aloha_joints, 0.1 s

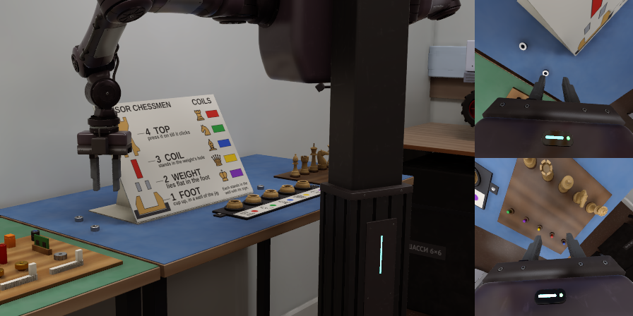R joints 100 66 -122 101 -67 0 64, 439 -359 125, 0 0 -100, 87 -49 0, 50. L joints 87 115 -116 121 -64 -13 58, 214 469 94, 0 -1 -100, -56 -83 1, 34. Torso joints 811. Base. Camera -1252 905 429, 87 -46 -18, -46 -89 0
[1.522, 2.015, -2.029, 2.106, -1.120, -0.224, 1.008, 0.31, 1.753, 1.145, -2.129, 1.763, -1.172, 0.004, 1.113, 0.45, 0.811, 0.000, 0.000, 0.000]

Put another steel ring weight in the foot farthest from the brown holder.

[1.494, 1.962, -2.111, 1.982, -0.989, -0.204, 0.925, 0.31, 1.753, 1.144, -2.129, 1.762, -1.172, 0.004, 1.112, 0.45, 0.811, 0.000, 0.000, 0.000]
